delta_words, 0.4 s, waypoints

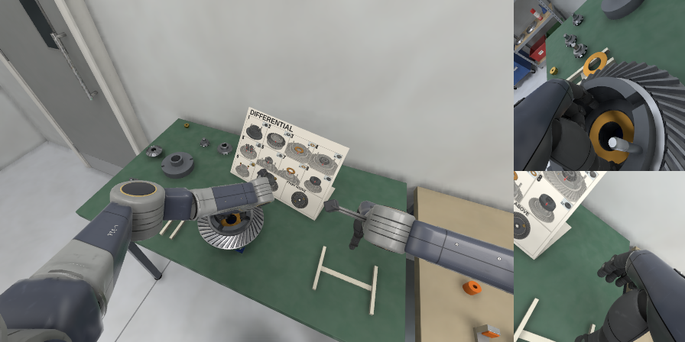R 269 580 307, 0 100 0, 47 0 88, 83, tips 15 -2 124, 21 96 125, 4 96 125, -13 97 121, -27 96 107. L -93 720 440, 0 100 0, 93 0 -37, 55, tips 14 1 125, 15 -94 125, 6 -45 64, -10 -42 57, -22 -41 52. Base. Camera 799, 0 74 67, 100 0 0

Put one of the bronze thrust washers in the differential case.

R near 1 tipaway 0t500501501i500500500m500500500r500500500l500502500 L right 1 up 77 open 1t501500500i500499500m500501505r500502504l500502503 B500500500
